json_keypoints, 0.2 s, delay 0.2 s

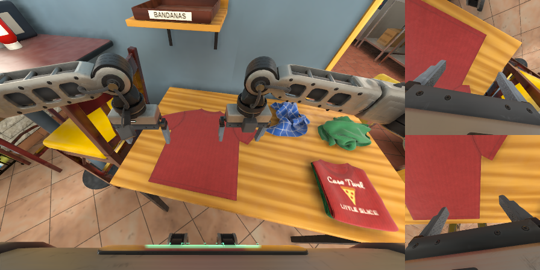R 385 -120 161, 0 0 -100, 0 -100 0, 110. L 366 170 174, 0 0 -100, 0 100 0, 110. Base. Head 0 52. Camera 115 0 516, 62 0 -79, 0 -100 0
{"right": {"points": [385.1, -120.2, 280.8, 385.1, -55.0, 160.8, 385.1, -185.0, 160.7]}, "left": {"points": [365.9, 169.6, 294.1, 365.7, 234.6, 174.1, 365.7, 104.6, 174.1]}, "base": [0.0, 0.0, 0.000], "head": [0.002, 0.906]}

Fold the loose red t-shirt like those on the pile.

{"right": {"points": [385.1, -119.1, 280.7, 385.1, -54.1, 160.7, 385.1, -184.1, 160.7]}, "left": {"points": [365.6, 169.8, 294.2, 365.6, 234.7, 174.1, 365.6, 104.7, 174.2]}, "base": [0.0, 0.0, -0.148]}
